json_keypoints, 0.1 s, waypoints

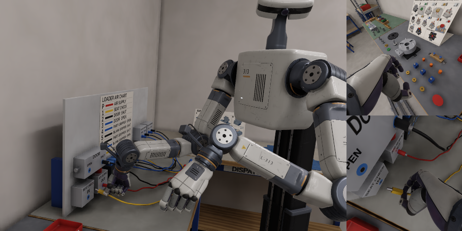R 601 -227 67, 52 11 -84, -51 -75 -42, 0, tips 18 40 105, 20 51 106, 7 45 62, -10 43 56, -22 42 51. L 524 197 229, 20 -29 -93, -82 -57 0, 18, tips 17 -24 106, 17 -70 107, 6 -44 74, -10 -40 66, -22 -39 60. Base. Camera 804 788 574, -41 -90 -16, -91 41 7
{"right": {"points": [537.6, -240.7, 168.3, 605.6, -219.6, 71.2, 595.5, -234.7, 62.9], "thumb": [18.5, 39.6, 105.5], "index": [19.5, 51.0, 106.1], "middle": [6.7, 44.9, 62.1], "ring": [-9.8, 42.9, 55.7], "little": [-22.0, 42.0, 50.9]}, "left": {"points": [499.3, 232.1, 340.7, 508.0, 186.1, 228.5, 539.5, 208.0, 228.6], "thumb": [17.2, -23.5, 106.4], "index": [17.2, -70.1, 107.1], "middle": [6.4, -43.8, 73.9], "ring": [-10.2, -40.3, 65.8], "little": [-21.8, -38.7, 59.9]}, "base": [0.0, 0.0, 0.000]}

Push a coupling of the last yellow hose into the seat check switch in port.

{"right": {"points": [551.5, -252.8, 138.7, 622.1, -233.2, 43.2, 611.3, -247.6, 34.4], "thumb": [20.2, 56.9, 94.1], "index": [22.9, 35.9, 95.3], "middle": [6.7, 44.6, 62.1], "ring": [-10.0, 42.4, 56.7], "little": [-21.6, 42.0, 51.0]}, "left": {"points": [499.5, 232.7, 340.4, 508.1, 186.1, 228.4, 539.6, 208.4, 228.2], "thumb": [17.2, -22.6, 106.4], "index": [17.2, -70.0, 107.2], "middle": [6.2, -43.9, 73.5], "ring": [-10.2, -40.5, 65.4], "little": [-21.5, -38.7, 59.8]}, "base": [-0.1, -0.4, 0.000]}
